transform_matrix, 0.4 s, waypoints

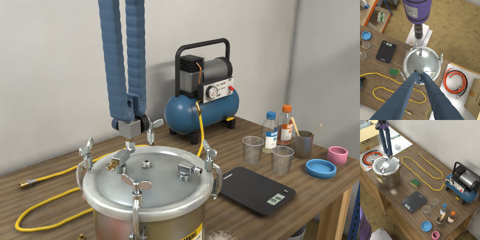R 619 288 376, 0 0 -100, -27 96 0, 10. Camera 25 690 642, 68 -62 -39, -68 -74 0
matrix: -0.962 -0.273 -0.002 0.619 -0.273 0.962 -0.001 0.288 0.003 0.000 -1.000 0.376; gripper: 0.010

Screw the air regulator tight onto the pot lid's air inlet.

matrix: -0.992 -0.128 -0.003 0.620 -0.128 0.992 -0.001 0.288 0.003 0.000 -1.000 0.376; gripper: 0.000
